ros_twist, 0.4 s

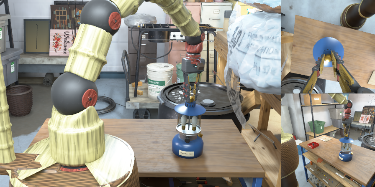R 611 -363 284, 1 -1 -100, -36 93 -1, 24. Camera -780 -264 810, 93 9 -35, 10 -100 1

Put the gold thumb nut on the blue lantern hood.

twist: {linear: {x: 0.000, y: 0.006, z: -0.002}, angular: {x: -0.01, y: 0.00, z: -2.00}}
gripper: {position: 0.015}
